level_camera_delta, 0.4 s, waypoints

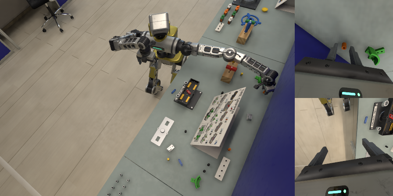R -130 1012 798, 0 100 0, 91 0 -41, 110. L 694 1282 684, 21 98 1, -7 0 100, 36. Base. Camera 1316, -12 88 47, 99 13 0

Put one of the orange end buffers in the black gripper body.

R500500500 L500509500500500500500 B500500500
